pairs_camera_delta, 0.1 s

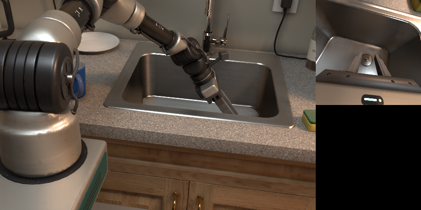R 242 39 1292, 59 71 39, -3 50 -87, 48. Camera 766, 3 -86 -50

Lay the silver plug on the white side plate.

position x=+0 y=+9 z=+8 rotation rx=+0.3 ry=-0.2 rz=-0.1
